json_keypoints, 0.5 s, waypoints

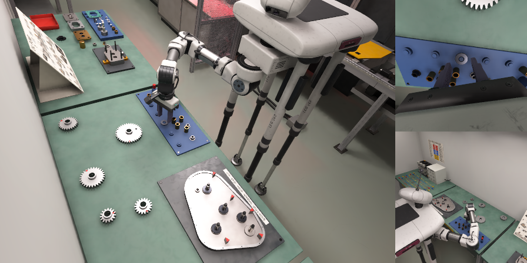R 611 -70 49, 0 -1 -100, 36 -93 0, 46. Base. Camera 1008 650 832, -44 -53 -72, -84 53 13
{"arm": {"points": [611.9, -69.3, 168.6, 599.7, -39.3, 48.5, 623.2, -100.8, 48.8]}, "base": [0.0, 0.0, 0.000]}

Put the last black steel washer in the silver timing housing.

{"arm": {"points": [611.8, -69.3, 139.3, 599.7, -39.2, 19.2, 623.2, -100.8, 19.5]}, "base": [-0.1, -0.2, 0.000]}
